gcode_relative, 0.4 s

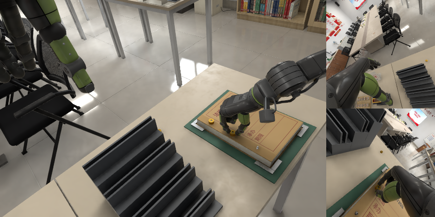R 407 -311 48, 0 -1 -100, 100 8 0, 5, tips 15 32 124, 16 59 126, 6 45 70, -10 41 62, -21 40 56. L 515 29 450, 0 0 -100, -100 0 0, 96, tips 15 12 123, 21 -106 124, 4 -106 125, -13 -107 122, -28 -104 102. Camera 270 132 567, 49 -57 -66, -83 -53 -16

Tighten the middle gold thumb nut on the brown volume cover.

T1 G91 G1 X0.0 Y0.0 Z0.0 A0.0 B0.0 C0.0 S10.0
T1 M100 (thumb) -10.0 -11.0 3.0
T1 M100 (index) 5.3 10.2 2.8
